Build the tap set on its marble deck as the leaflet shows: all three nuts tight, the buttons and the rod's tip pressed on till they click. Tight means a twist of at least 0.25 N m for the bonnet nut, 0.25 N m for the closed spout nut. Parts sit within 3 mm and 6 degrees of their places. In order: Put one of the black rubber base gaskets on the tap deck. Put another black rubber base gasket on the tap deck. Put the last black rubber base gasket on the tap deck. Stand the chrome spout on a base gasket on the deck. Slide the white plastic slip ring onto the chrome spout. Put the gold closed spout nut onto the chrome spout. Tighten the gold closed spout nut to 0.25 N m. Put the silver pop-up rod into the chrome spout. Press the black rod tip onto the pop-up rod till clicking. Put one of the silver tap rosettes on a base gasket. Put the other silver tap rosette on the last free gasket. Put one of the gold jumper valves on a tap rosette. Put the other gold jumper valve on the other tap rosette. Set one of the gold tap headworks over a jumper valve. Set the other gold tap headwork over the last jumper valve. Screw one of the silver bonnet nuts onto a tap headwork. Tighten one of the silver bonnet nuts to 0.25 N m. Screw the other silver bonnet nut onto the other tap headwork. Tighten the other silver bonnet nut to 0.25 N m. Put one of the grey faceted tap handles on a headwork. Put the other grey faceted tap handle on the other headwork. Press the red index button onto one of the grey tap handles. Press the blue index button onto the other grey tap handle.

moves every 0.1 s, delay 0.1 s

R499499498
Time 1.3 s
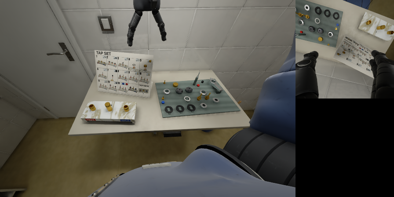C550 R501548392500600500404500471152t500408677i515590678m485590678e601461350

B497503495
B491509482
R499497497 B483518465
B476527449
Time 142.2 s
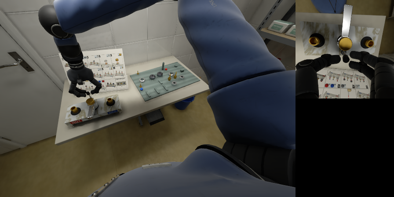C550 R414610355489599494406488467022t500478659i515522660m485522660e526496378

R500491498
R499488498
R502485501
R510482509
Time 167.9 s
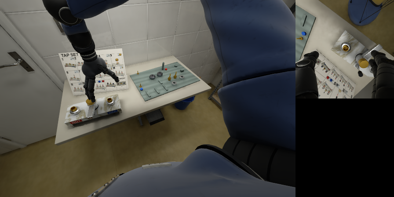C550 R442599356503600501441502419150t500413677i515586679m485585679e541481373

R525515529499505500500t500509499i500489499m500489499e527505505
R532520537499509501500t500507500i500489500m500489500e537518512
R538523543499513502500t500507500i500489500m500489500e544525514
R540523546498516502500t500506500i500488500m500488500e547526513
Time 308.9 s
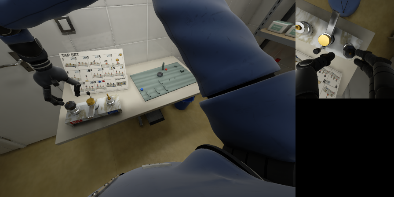C550 R398600342498600498425497434058t500459676i515540678m485540678e501488365

R550492537e552492515
R552495539e554496515
R553500540501501499500e554500515
R553503540e552503513
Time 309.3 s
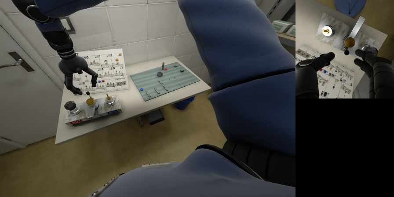C550 R418597358497600497425496434059t500459676i515540678m485540678e522484371

R552507539e550506511
R552511539e550508510
R551514538e547510509
R551514539500501499500e547510507
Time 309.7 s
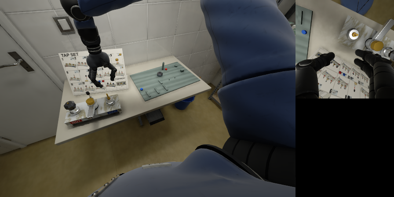C550 R440601375498600498424497435059t500459676i515540678m485540678e544486376

R551515539e545511505
R550514538501501499500e544511504
R551514538e544511502
R551513538e542512501
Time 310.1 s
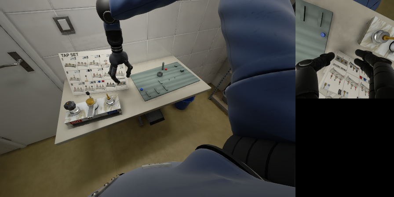C550 R462607391498600497424497435059t500459676i515540678m485540678e564490378

R551513539501501499500e540511499
R552513539e540511498
R551514538e536512498
R551514538e534513497
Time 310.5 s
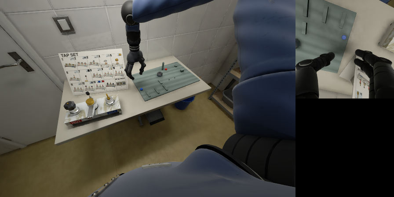C550 R483614408498600497423497436059t500458676i515540678m485540678e581494378

R551514539501501499500e531513497
R551514538e529514497
R551513538e526513497
R552514539e523513497
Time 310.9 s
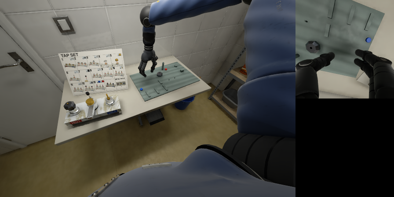C550 R505620424498600497423497437059t500458676i515540678m485540678e595499376

R547512536e520511497
R542511532e516511498
R532508524e510509499
R522505516e506507500
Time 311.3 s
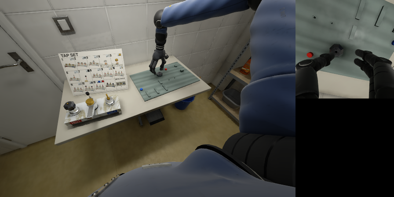C550 R524626439498600497423497437059t500458676i515540678m485540678e604503375

R513502509
hold
hold
hold
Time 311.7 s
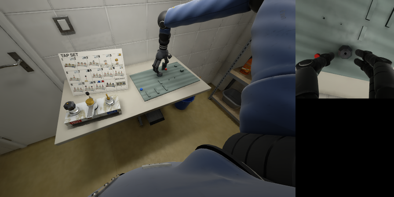C550 R529627442498600498423497437059t500458676i515540678m485540678e606505374

hold
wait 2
R498498499
hold
hold
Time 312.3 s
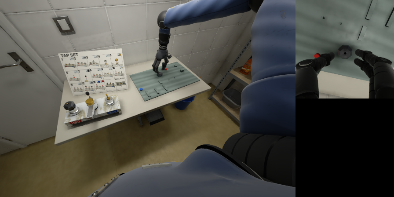C550 R528627442498600498423498437059t500458676i515540678m485540678e606505374

hold
R500508498501500500500
R499518498
R500521498e502520506
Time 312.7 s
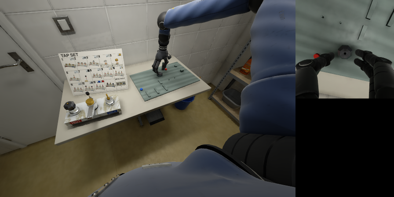C550 R528630442498600499423498437059t500458676i515540678m485540678e606505375

R499517499e505525506
R500512499e504521505
R500507499t500504500i500496500m500496500
R499502499t500505500i500495500m500495500
